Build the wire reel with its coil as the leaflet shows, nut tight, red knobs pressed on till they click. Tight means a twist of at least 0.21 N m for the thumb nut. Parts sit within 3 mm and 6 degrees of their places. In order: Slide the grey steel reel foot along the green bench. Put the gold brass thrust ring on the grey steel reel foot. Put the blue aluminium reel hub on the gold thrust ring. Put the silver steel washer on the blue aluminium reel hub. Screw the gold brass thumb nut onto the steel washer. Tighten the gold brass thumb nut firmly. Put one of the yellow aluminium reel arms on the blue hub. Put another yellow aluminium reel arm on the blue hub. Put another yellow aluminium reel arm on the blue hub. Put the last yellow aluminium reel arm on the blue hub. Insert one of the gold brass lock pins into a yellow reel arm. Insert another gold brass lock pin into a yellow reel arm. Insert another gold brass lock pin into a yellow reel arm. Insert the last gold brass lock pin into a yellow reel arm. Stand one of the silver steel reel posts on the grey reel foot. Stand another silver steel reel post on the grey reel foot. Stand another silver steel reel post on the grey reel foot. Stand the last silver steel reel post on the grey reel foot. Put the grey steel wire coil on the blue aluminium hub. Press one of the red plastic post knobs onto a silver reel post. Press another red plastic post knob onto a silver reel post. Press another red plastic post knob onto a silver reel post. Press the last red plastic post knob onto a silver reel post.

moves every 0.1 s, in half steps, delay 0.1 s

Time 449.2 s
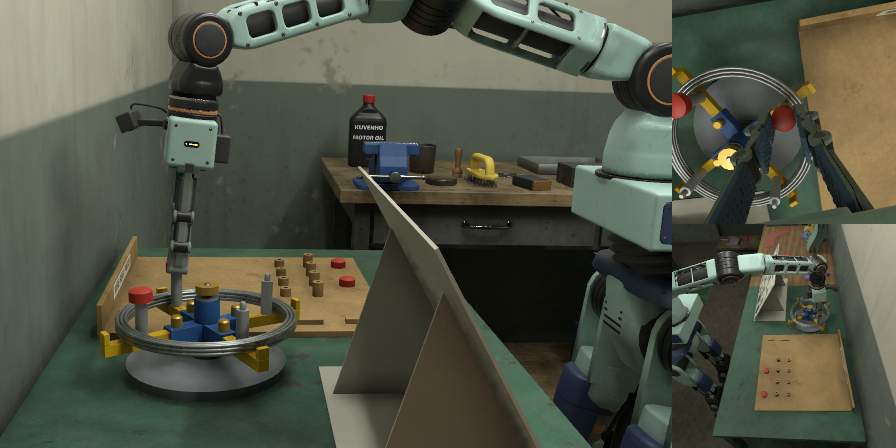C512 R450566508490600498478500598026e534477547

R500508500
R500506500
hold
hold
hold
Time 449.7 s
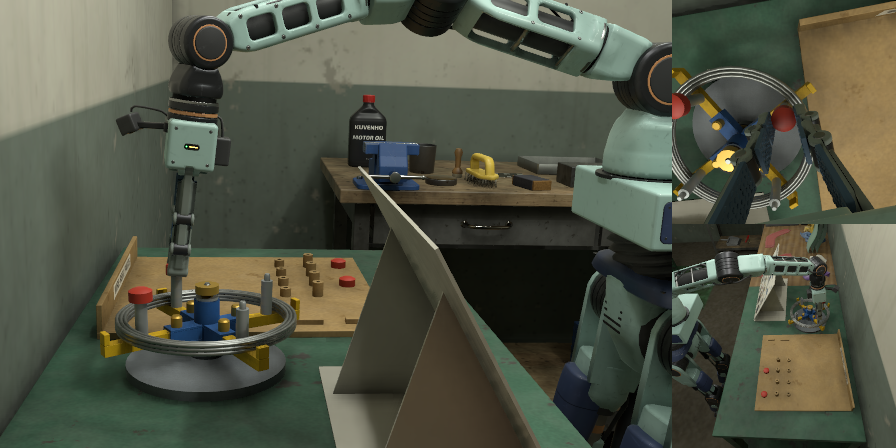C512 R450567508490599498478500598026e534477547

R500502500500500500514
R500500500500500500513
hold
hold
hold
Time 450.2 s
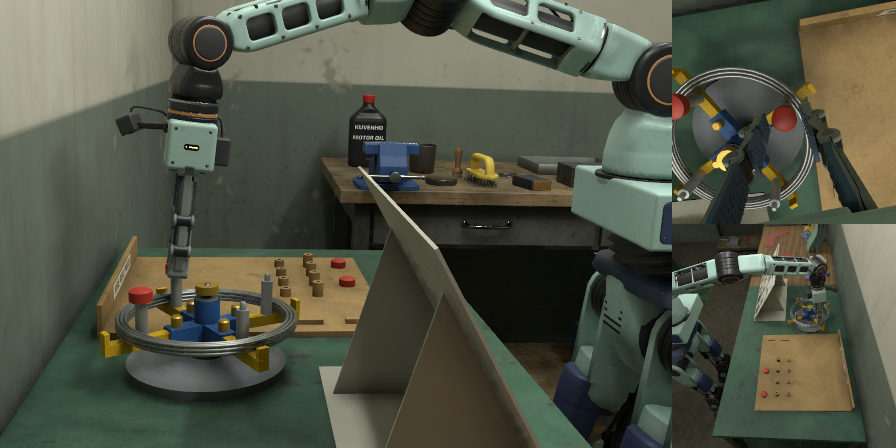C512 R450567508490599498478500598039e534477547

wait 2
R500492500
R500482500
R499474502
R501470503500500500504e502492505
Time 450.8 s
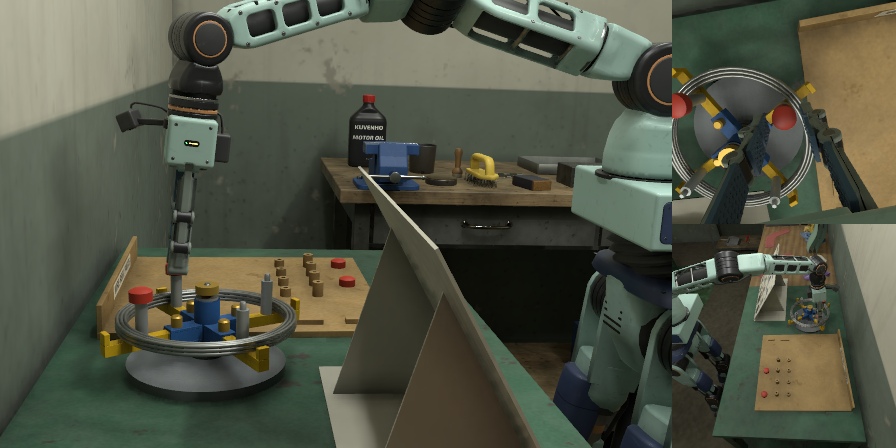C512 R450565508490599498478500598039e534476547

R506468508501502498500
R509472518
R518482534500502500497
R527494550500504500500
